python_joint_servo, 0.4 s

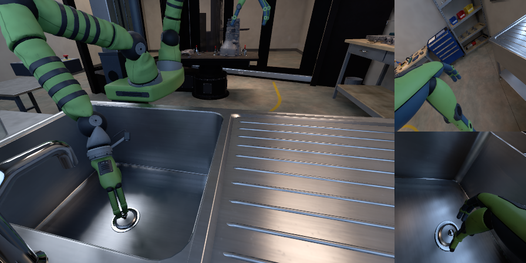R joints 118 47 49 117 18 -23 -70, 220 -740 696, -2 1 -100, 64 -77 -1, 59, tips 15 4 146, 23 78 143, 6 78 144. L joints -56 26 -14 96 -43 50 63, 554 -78 1165, 0 0 -100, -100 0 0, 118, tips 15 27 141, 23 -110 144, 6 -110 144. Torso joints 459. Camera 561 -1066 1164, -22 84 -49, 97 23 -3
right.servo_j([2.064, 0.826, 0.851, 2.040, 0.309, -0.406, -1.226])
right.gripper.move(0.059)
right.move_thumb(0.015, 0.004, 0.146)
right.move_index(0.023, 0.078, 0.143)
right.move_middle(0.006, 0.078, 0.144)
left.servo_j([-0.970, 0.454, -0.252, 1.682, -0.754, 0.869, 1.097])
left.gripper.move(0.118)
left.move_thumb(0.015, 0.027, 0.141)
left.move_index(0.023, -0.110, 0.144)
left.move_middle(0.006, -0.110, 0.144)
torso.move(0.459)

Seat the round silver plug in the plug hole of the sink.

right.servo_j([2.104, 0.629, 0.900, 2.118, 0.382, -0.325, -1.168])
right.gripper.move(0.068)
right.move_thumb(0.015, -0.001, 0.144)
right.move_index(0.023, 0.082, 0.143)
right.move_middle(0.006, 0.082, 0.144)
left.servo_j([-0.970, 0.454, -0.252, 1.681, -0.753, 0.870, 1.096])
